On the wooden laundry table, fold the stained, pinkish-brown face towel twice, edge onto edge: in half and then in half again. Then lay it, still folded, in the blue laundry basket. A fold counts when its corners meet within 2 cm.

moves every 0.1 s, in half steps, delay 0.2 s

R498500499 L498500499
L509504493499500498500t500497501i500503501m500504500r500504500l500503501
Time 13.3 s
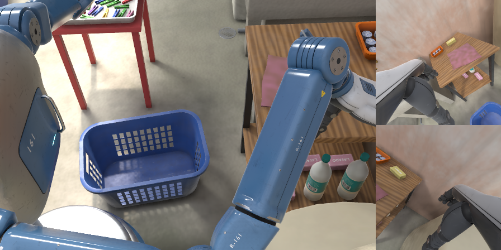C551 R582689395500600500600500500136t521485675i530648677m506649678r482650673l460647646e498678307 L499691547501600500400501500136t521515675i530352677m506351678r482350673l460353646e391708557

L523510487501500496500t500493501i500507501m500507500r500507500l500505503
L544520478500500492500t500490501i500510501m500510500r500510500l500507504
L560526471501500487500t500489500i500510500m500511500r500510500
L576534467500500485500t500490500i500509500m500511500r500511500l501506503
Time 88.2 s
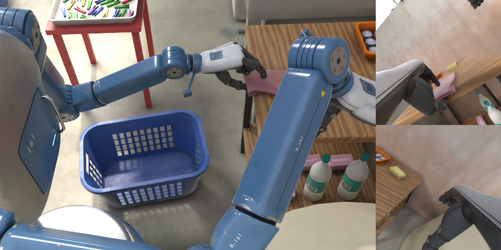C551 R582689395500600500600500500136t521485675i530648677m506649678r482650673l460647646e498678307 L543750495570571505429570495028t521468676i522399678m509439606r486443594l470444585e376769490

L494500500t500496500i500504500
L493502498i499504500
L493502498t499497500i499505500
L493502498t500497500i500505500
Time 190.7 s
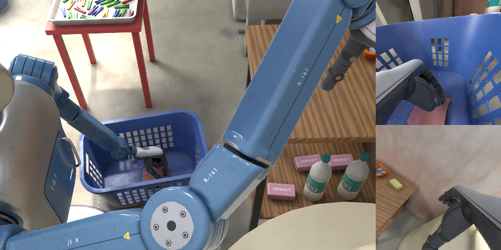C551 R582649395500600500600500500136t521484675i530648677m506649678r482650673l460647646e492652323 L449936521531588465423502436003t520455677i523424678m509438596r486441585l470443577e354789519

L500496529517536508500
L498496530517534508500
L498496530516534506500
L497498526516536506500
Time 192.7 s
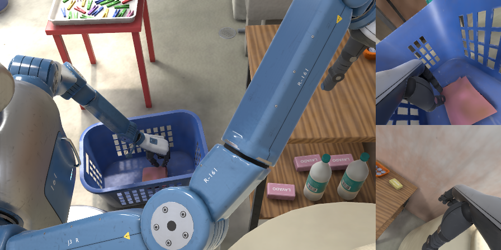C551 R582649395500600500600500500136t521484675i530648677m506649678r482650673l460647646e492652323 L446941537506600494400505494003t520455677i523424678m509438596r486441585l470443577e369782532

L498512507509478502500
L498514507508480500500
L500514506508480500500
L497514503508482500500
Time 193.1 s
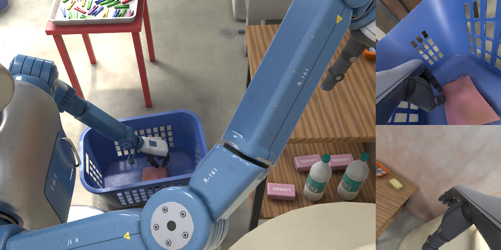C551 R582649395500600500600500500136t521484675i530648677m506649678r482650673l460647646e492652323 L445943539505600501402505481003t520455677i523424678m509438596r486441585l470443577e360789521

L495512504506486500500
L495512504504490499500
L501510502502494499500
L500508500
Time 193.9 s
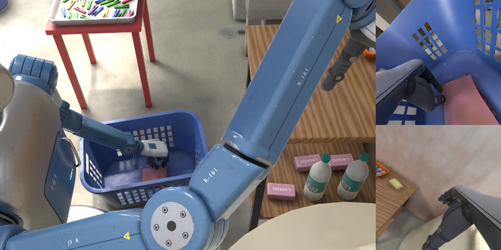C551 R582649395500600500600500500136t521484675i530648677m506649678r482650673l460647646e492652323 L445947540505600505405506469002t520455677i523424678m509438596r486441585l470443577e355798505

L500490500
L499474498
L498460492499502498500
L496454487496506501500
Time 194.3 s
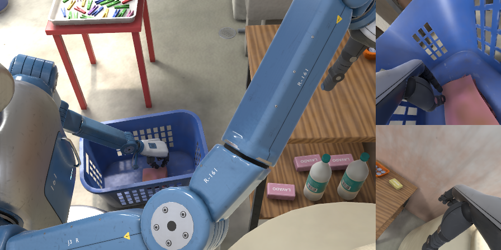C551 R582649395500600500600500500136t521484675i530648677m506649678r482650673l460647646e492652323 L445945540504600505405506469003t520455677i523424678m509438596r486441585l470443577e354798505

L494456479492510502500
L496466476490510503500
hold
hold
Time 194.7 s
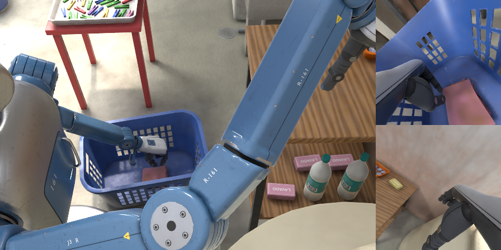C551 R582649395500600500600500500136t521484675i530648677m506649678r482650673l460647646e492652323 L444937537504600502404504473003t520455677i523424678m509438596r486441585l470443577e346795506

hold
hold
L500500500t498514500i501495501
Lt497521502
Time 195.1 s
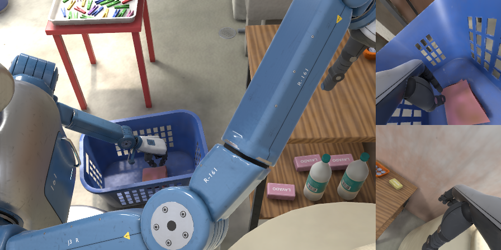C551 R582649395500600500600500500136t521484675i530648677m506649678r482650673l460647646e492652323 L444936535503600500403503474003t520455677i523424678m509438596r486441585l470443577e345792509

Lt495527502i502495501
Lt496520501i501488503
Lt497516500i502488503
Lt498513500i503488503
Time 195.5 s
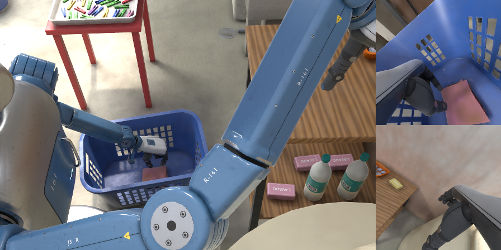C551 R582649395500600500600500500136t521484675i530648677m506649678r482650673l460647646e492652323 L444936535503600500403503475029t516479679i525419679m509438596r486441585l470443577e345792510

Lt498511500i503488502
Lt498511499i501488501
Lt498513498i501488501
Lt498514497i500488501
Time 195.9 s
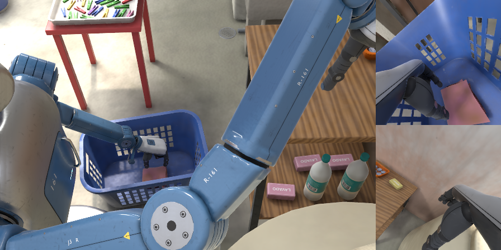C551 R582649395500600500600500500136t521484675i530648677m506649678r482650673l460647646e492652323 L444936535503600500403503475055t513496679i528402683m509438596r486441585l470443577e345792510

Li501488500
Li500488500
L499500496i500495500
L494500487498498499500
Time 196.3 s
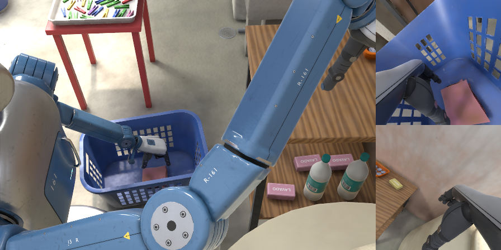C551 R582649395500600500600500500136t521484675i530648677m506649678r482650673l460647646e492652323 L444936535503600500403503475077t511510676i529388684m509438596r486441585l470443577e345792510

L489500474492498500500i500495499
L483502461487496499500i500494499
L483502453485496498500i500491499
L479502448483494498500i501488498
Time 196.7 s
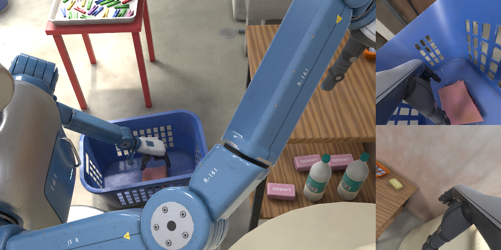C551 R582649395500600500600500500136t521484675i530648677m506649678r482650673l460647646e492652323 L442935532503600496404502473081t511511675i529381683m509438596r486441585l470443577e344792509

L484502448483496498500i501489498
L484510448483496498500i501491498
L488516456487496499500i500488497
L495522466492498500500i500490497
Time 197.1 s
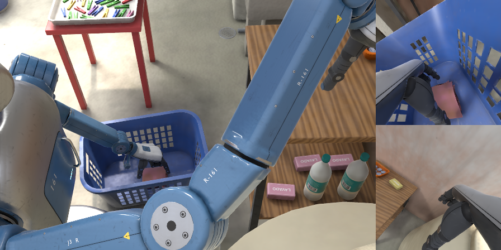C551 R582649395500600500600500500136t521484675i530648677m506649678r482650673l460647646e492652323 L439936520504599485405500470088t511511675i530367681m509438596r486441585l470443577e342789512

L501520475
L504512491i500498500
L499506496i500501501
Li500500501
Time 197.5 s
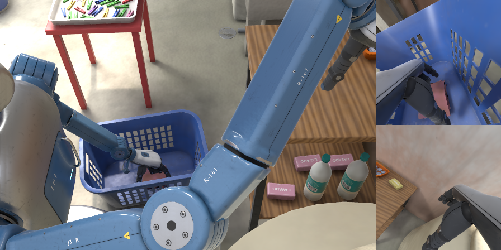C551 R582649395500600500600500500136t521484675i530648677m506649678r482650673l460647646e492652323 L438940514505598480405498469093t511511675i530356678m509438596r486441585l470443577e345790513

Li500499500
Li500497499
L505506503499500502500
L510512506496498507500i500499500
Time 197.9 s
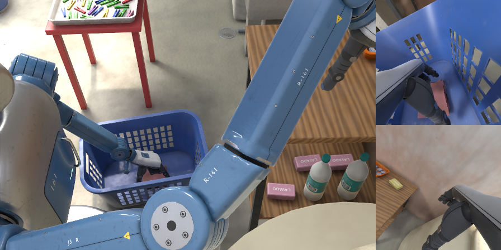C551 R582649395500600500600500500136t521484675i530648677m506649678r482650673l460647646e492652323 L438941514505598480405498469093t511511675i530356678m509438596r486441585l470443577e346790513

L512516505495498512500
L509518504495500514500
L508518500498502509500i500498499
L505518503499500504500
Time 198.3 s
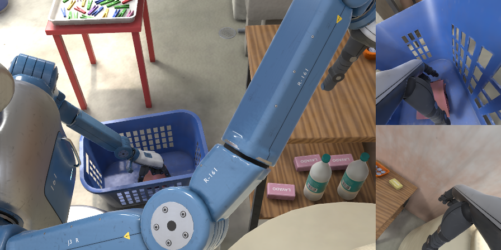C551 R582649395500600500600500500136t521484675i530648677m506649678r482650673l460647646e492652323 L439943514499597477406492468093t511511675i530356678m509438596r486441585l470443577e350790515

L496516499502500499500i500496499
L494512500503500495500
L491510496504500491500
L494508500503500489500
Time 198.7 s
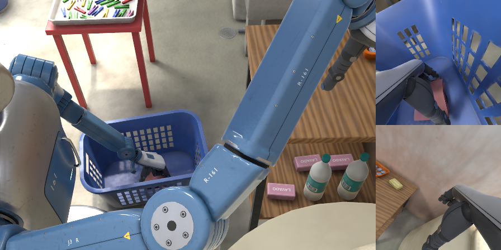C551 R582649395500600500600500500136t521484675i530648677m506649678r482650673l460647646e492652323 L439946514497597477406490468093t511511675i529356678m509438596r486441585l470443577e356791516

L494508500504500491500
L498504501502500493500
hold
hold
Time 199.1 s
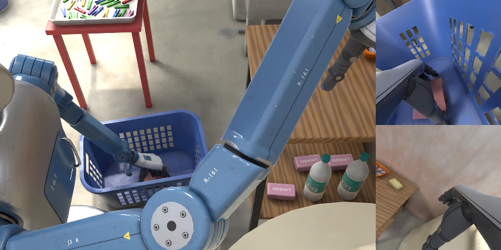C551 R582649395500600500600500500136t521484675i530648677m506649678r482650673l460647646e492652323 L439948514504598479405497468094t511511675i530354678m509438596r486441585l470443577e356792516

hold
Lt501498500i501495498
hold
Lt501496500
Lt501493500
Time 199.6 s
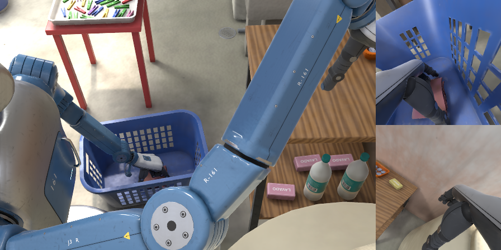C551 R582649395500600500600500500136t521484675i530648677m506649678r482650673l460647646e492652323 L439948514504598479405497468093t511510676i530354678m509438596r486441585l470443577e357792516

hold
hold
hold
hold
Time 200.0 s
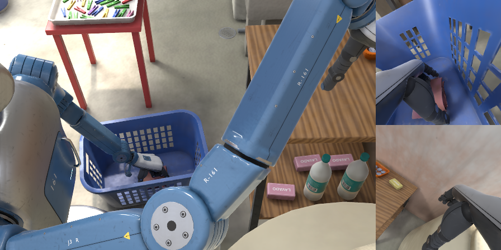C551 R582649395500600500600500500136t521484675i530648677m506649678r482650673l460647646e492652323 L439948514504598479405497468086t513503676i530354678m509438596r486441585l470443577e357792516

hold
L496494499504500493500
L493488498506500486500
L486484495507500481500
L491478496505500482500
L490480494504502491500
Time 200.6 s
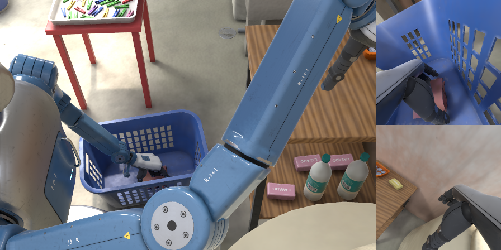C551 R582649395500600500600500500136t521484675i530648677m506649678r482650673l460647646e492652323 L438947514508598481405502468085t513503676i530354678m509438596r486441585l470443577e354792515

hold
hold
hold
L500500500t501495500
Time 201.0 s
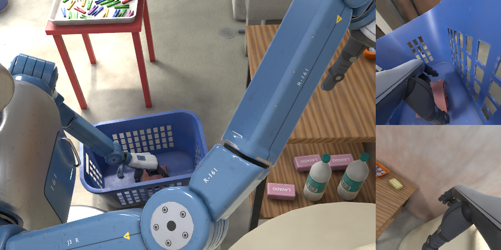C551 R582649395500600500600500500136t521484675i530648677m506649678r482650673l460647646e492652323 L437943514515598484405510469085t513502676i530354678m509438596r486441585l470443577e348791514

Lt504479501
Lt504477502i501500500
Lt504479501
Lt503487500
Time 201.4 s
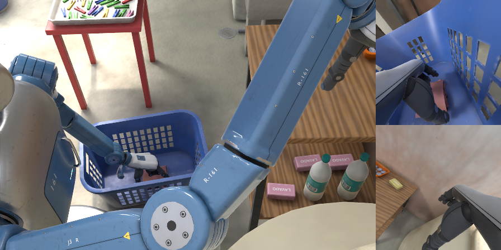C551 R582649395500600500600500500136t521484675i530648677m506649678r482650673l460647646e492652323 L437943514516597484405510469078t514496676i530354678m509438596r486441585l470443577e349791514

Li500498499
Li500498499
hold
hold
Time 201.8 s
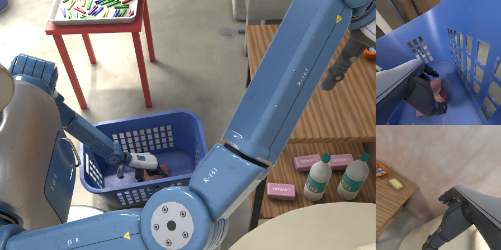C551 R582649395500600500600500500136t521484675i530648677m506649678r482650673l460647646e492652323 L437943514515597484405510469055t518474677i531358679m509438596r486441585l470443577e349791514

Lt495519501i499495499
Lt496515501
Lt496514501i499495499
Lt498512500i500497499
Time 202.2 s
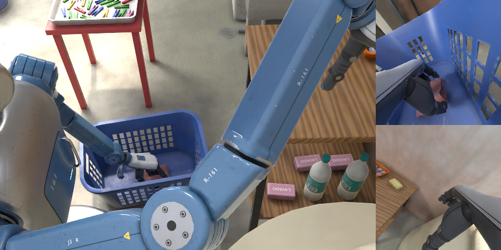C551 R582649395500600500600500500136t521484675i530648677m506649678r482650673l460647646e492652323 L437943514515597484405510469056t518476677i530360680m509438596r486441585l470443577e349791514

Lt498511500
Lt498512499i501496499
Lt498512498i500495498
hold
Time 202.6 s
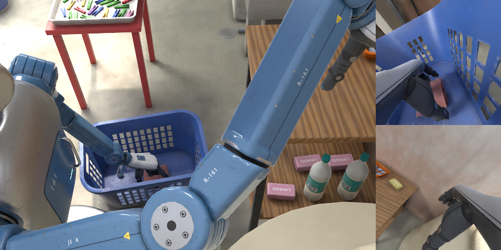C551 R582649395500600500600500500136t521484675i530648677m506649678r482650673l460647646e492652323 L437943514515597484405510469079t513497678i530356679m509438596r486441585l470443577e349791514

Li500502501
Li500504501
hold
Lt500501500
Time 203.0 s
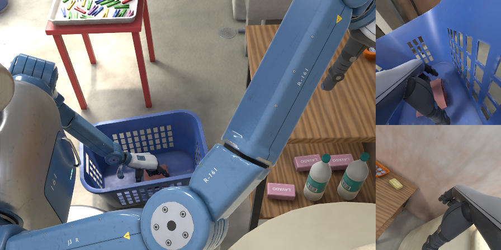C551 R582649395500600500600500500136t521484675i530648677m506649678r482650673l460647646e492652323 L437943514515597484405510469092t511508676i530352677m509438596r486441585l470443577e349791514

L500498500501500502500
L505482496496500507500
L511466493489500513500
L520466488489498513500
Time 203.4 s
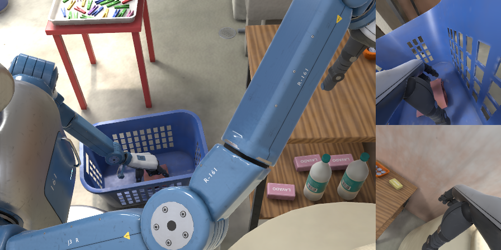C551 R582649395500600500600500500136t521484675i530648677m506649678r482650673l460647646e492652323 L437943514514598484405509469091t511509676i530356678m509438596r486441585l470443577e348791514

L523478479491496511500
L516490481
L507496494499498502500
hold
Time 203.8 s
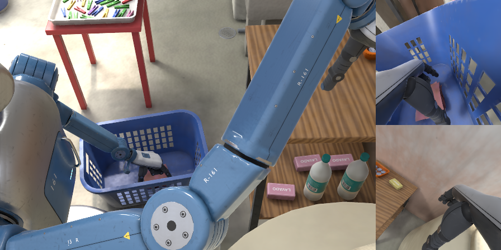C551 R582649395500600500600500500136t521484675i530648677m506649678r482650673l460647646e492652323 L440937510506597477405498467091t511509676i530356678m509438596r486441585l470443577e344789513

hold
Lt500501499
Lt502495501i501511503
Lt503488502
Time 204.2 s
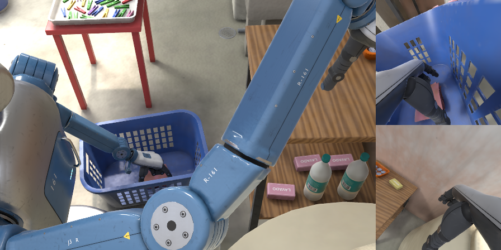C551 R582649395500600500600500500136t521484675i530648677m506649678r482650673l460647646e492652323 L441937510506597477406497467091t511509676i530356678m509438596r486441585l470443577e343790511

Lt503482503
Lt503484501i500502500
Lt502486500
Lt502489499
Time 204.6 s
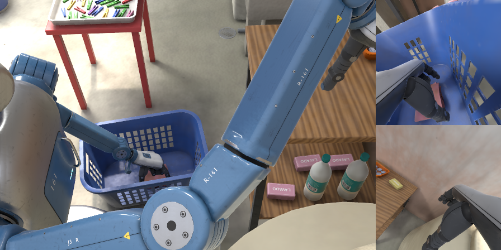C551 R582649395500600500600500500136t521484675i530648677m506649678r482650673l460647646e492652323 L441937510506597477406498467072t514495678i531367681m509438596r486441585l470443577e343790511

Lt502490499i500502500
Lt502490499i500503500
Lt501491499i499503500
Li500503500
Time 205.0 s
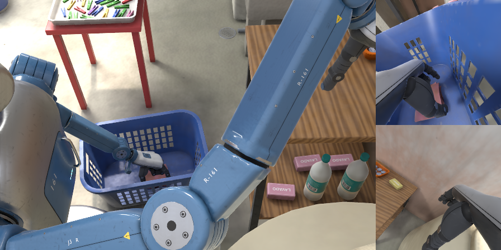C551 R582649395500600500600500500136t521484675i530648677m506649678r482650673l460647646e492652323 L441937510506597477406498467056t517480677i531368680m509438596r486441585l470443577e343790511

Li500504500
hold
L500500500503498495500i500504500
L500502500506496492500i500503500
L498508501505496496500i500503500
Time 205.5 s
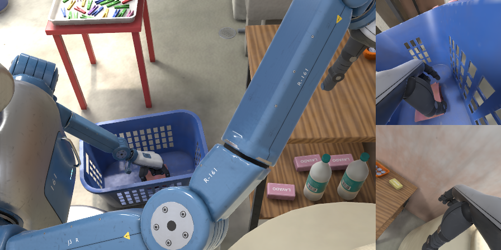C551 R582649395500600500600500500136t521484675i530648677m506649678r482650673l460647646e492652323 L441937510506597477406498467046t518473677i530373680m509438596r486441585l470443577e343790511

L500510500i500503500
L501512502
L500514500500500500500i500502500
L499514498i500502500
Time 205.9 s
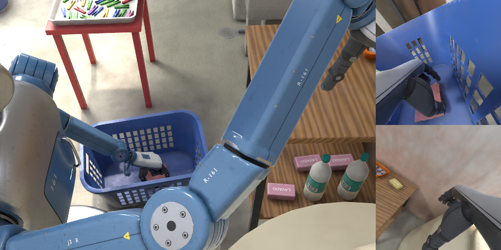C551 R582649395500600500600500500136t521484675i530648677m506649678r482650673l460647646e492652323 L441938510509597479406501465044t518473677i530377680m509438596r486441585l470443577e341792507

L498512499i500502499
L498508501501500498500
Li500502499
Li499503499
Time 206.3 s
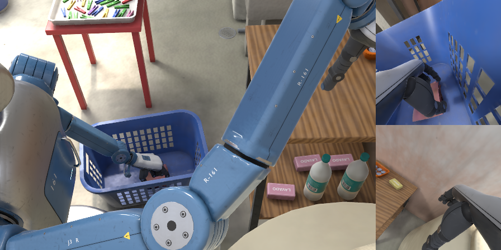C551 R582649395500600500600500500136t521484675i530648677m506649678r482650673l460647646e492652323 L441941510509597479406501465043t518473677i530380680m509438596r486441585l470443577e344793508

Li499504499
L500502500499500502500i500504499
L502508499498504507500i500503500
L504514501497506511500i500502500
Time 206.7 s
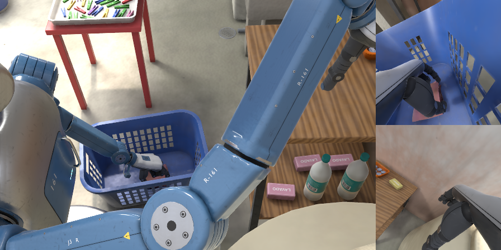C551 R582649395500600500600500500136t521484675i530648677m506649678r482650673l460647646e492652323 L441941510510597480406502465041t518473677i530384679m509438596r486441585l470443577e345793509

L503518503497506511500
L501518504496506509500
L501516504
L501516504499504502500
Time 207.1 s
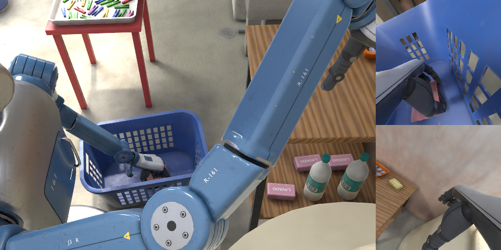C551 R582649395500600500600500500136t521484675i530648677m506649678r482650673l460647646e492652323 L441944510503597477405496468039t518473677i530387678m509438596r486441585l470443577e350792512

L500514500500502500500
L501510504501502498500
L497508497501500496500
L500506500503500495500
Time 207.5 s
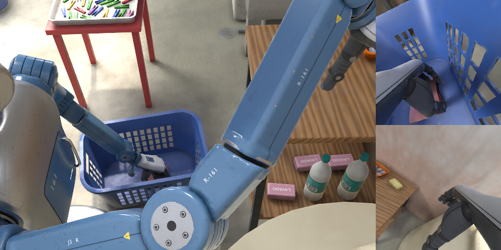C551 R582649395500600500600500500136t521484675i530648677m506649678r482650673l460647646e492652323 L441947511501597476405494470039t518473677i530387678m509438596r486441585l470443577e358791517

hold
hold
L498500501
hold
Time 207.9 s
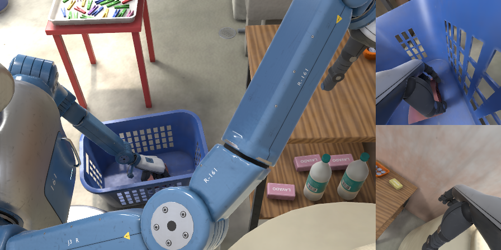C551 R582649395500600500600500500136t521484675i530648677m506649678r482650673l460647646e492652323 L441948511503597477405496470039t518473677i530387678m509438596r486441585l470443577e359792517

hold
L500504500499500498500
L501504502
hold
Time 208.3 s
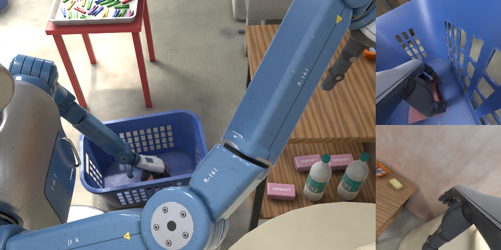C551 R582649395500600500600500500136t521484675i530648677m506649678r482650673l460647646e492652323 L441948511503597478405496470039t518473677i530387678m509438596r486441585l470443577e359792517

L499502502
hold
L500502500
hold
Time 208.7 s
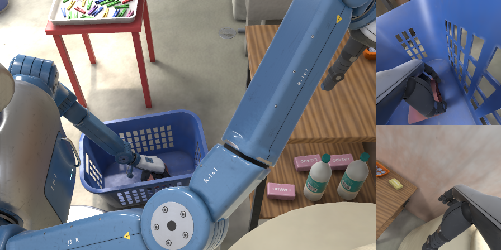C551 R582649395500600500600500500136t521484675i530648677m506649678r482650673l460647646e492652323 L441948511504597477405497470039t518473677i530387678m509438596r486441585l470443577e360792518

hold
hold
L500502500501502502500
L502504499499502504500
hold
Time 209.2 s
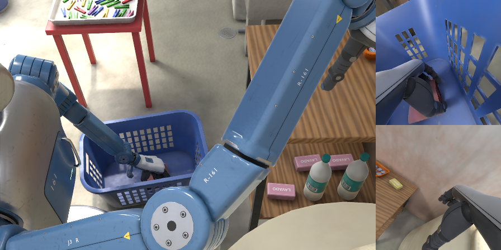C551 R582649395500600500600500500136t521484675i530648677m506649678r482650673l460647646e492652323 L441949511503597477405496470039t518472677i530387678m509438596r486441585l470443577e360792518

hold
Li501499500
Li501498499
hold
hold
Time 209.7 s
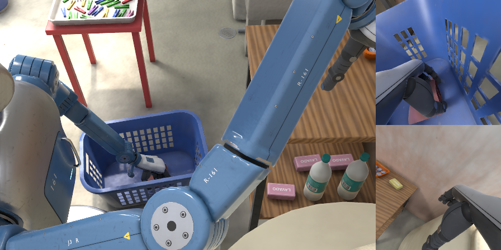C551 R582649395500600500600500500136t521484675i530648677m506649678r482650673l460647646e492652323 L441949511502597477404495471039t518473677i530387678m509438596r486441585l470443577e361791518

hold
Li500499501
Li500502501
Li499505501
Li499504501
L498502499502500499500
L496502499504500493500i499501501
L493500498505498486500i499499500
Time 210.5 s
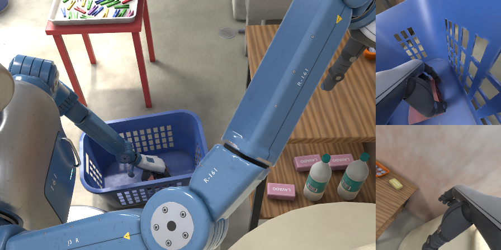C551 R582649395500600500600500500136t521484675i530648677m506649678r482650673l460647646e492652323 L441949511502597477404495471039t518473677i530389678m509438596r486441585l470443577e361791518

L496498499504494484500i500497499
L496498499503492489500
L498502501501492498500
L500504500499494504500
